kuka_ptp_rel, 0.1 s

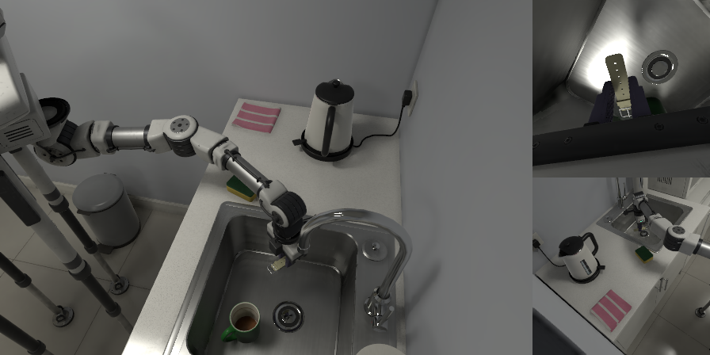R joints 29 97 98 51 -100 -87 -82, 635 -555 891, 1 0 -100, 4 -100 0, 21. Torso joints 605. Camera 329 -945 1773, 36 57 -74, 84 -54 0

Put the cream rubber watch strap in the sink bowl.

PTP_REL {A1 1.13, A2 -2.09, A3 0.15, A4 -1.77, A5 1.30, A6 1.26, A7 0.49}
GRIP(9.2)
